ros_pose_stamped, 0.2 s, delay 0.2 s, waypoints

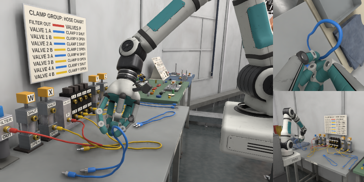R 435 345 160, -3 54 -84, 98 16 7, 14, tips 0 -9 147, -20 7 93, 16 21 147, -5 8 146, 12 4 124. Base. Camera 159 806 393, 40 -89 -22, -91 -41 1
pose: {position: {x: 0.4355, y: 0.3450, z: 0.1603}, orientation: {x: -0.613, y: -0.738, z: -0.205, w: 0.191}}
gripper: {position: 0.0138}
thumb: {thumb_x: 0.0000, thumb_y: -0.0092, thumb_z: 0.1471}
index: {index_x: -0.0200, index_y: 0.0068, index_z: 0.0930}
middle: {middle_x: 0.0157, middle_y: 0.0212, middle_z: 0.1467}
ring: {ring_x: -0.0051, ring_y: 0.0077, ring_z: 0.1463}
little: {little_x: 0.0124, little_y: 0.0037, little_z: 0.1243}
base: {forward: 0.0000, left: 0.0000, turn_left: 0.000}

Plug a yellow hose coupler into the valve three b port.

pose: {position: {x: 0.4192, y: 0.3448, z: 0.1404}, orientation: {x: -0.614, y: -0.741, z: -0.191, w: 0.193}}
gripper: {position: 0.0000}
thumb: {thumb_x: 0.0000, thumb_y: -0.0047, thumb_z: 0.1446}
index: {index_x: -0.0200, index_y: 0.0067, index_z: 0.0939}
middle: {middle_x: 0.0153, middle_y: 0.0209, middle_z: 0.1466}
ring: {ring_x: -0.0023, ring_y: 0.0041, ring_z: 0.1437}
little: {little_x: 0.0127, little_y: 0.0036, little_z: 0.1240}
base: {forward: 0.0000, left: 0.0002, turn_left: 0.000}
